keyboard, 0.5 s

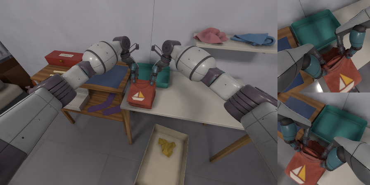R 87 524 601, -34 72 -60, -2 63 77, 2, tips 21 42 154, 30 64 155, 6 66 155. L -27 524 622, 9 72 -68, -32 -63 -71, 0, tips 21 -41 154, 30 -62 155, 6 -62 154. Base. Head 6 46. Camera 1384, 0 72 70, 100 0 0

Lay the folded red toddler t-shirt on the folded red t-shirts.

R> d5 f11 w11 q1 x2 L> d5 f11 w9 q1 x1
